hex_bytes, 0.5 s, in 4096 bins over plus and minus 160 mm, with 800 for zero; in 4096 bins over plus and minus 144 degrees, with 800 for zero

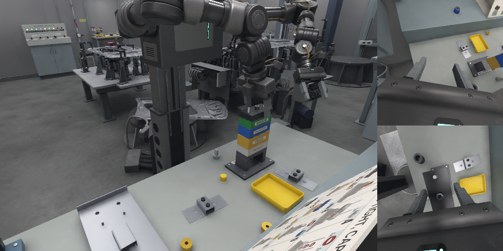R 227 302 706, 21 96 15, 59 0 -81, 66. L 498 310 854, 9 70 -71, -99 0 -13, 66. Base. Camera 528, -1 45 89, 100 2 0

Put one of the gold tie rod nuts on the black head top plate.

8129C75887D48218868BB800800800800800800667800800800
